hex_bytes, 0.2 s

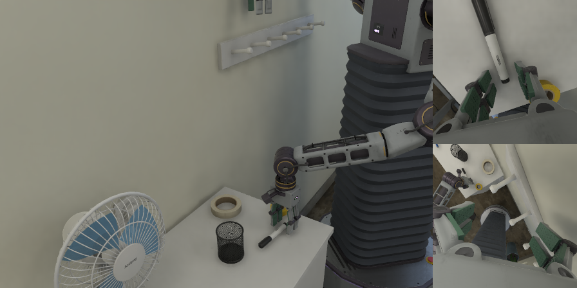R 136 134 1235, 0 100 0, -12 0 99, 112. L 175 756 892, 0 100 0, -70 0 71, 50. Camera 779, -3 45 89, 100 7 0

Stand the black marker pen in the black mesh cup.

8008008008008008000027F77F88008027F67E3E9A
